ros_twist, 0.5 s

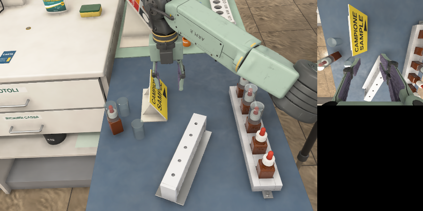R 706 4 164, -1 0 -100, -100 1 1, 52. Base. Camera 697 639 715, 5 -70 -71, -100 1 -8

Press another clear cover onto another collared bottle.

twist: {linear: {x: 0.200, y: -0.053, z: -0.002}, angular: {x: 0.00, y: 0.00, z: 0.00}}
gripper: {position: 0.052}
cmd_vel: {linear: {x: 0.000, y: 0.000}, angular: {z: 0.000}}
